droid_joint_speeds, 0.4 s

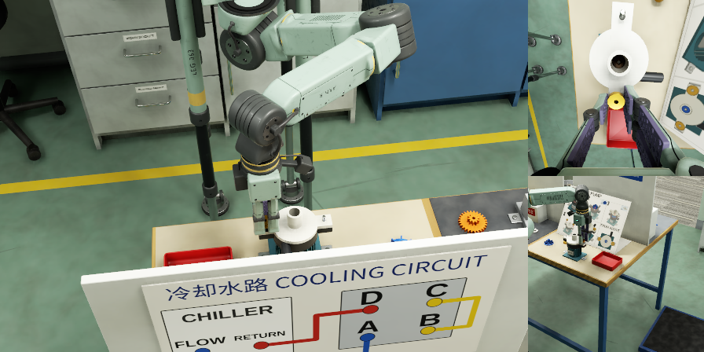R joints -49 113 79 101 65 95 -145, 696 -54 122, 0 0 -100, 100 -1 0, 23. Torso joints 555. Camera 1504 -140 1115, -67 8 -73, 17 98 -5

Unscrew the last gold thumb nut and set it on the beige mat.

[-0.01, 0.04, 0.03, 0.00, -0.04, -0.04, -0.30, 0.89, 0.000]
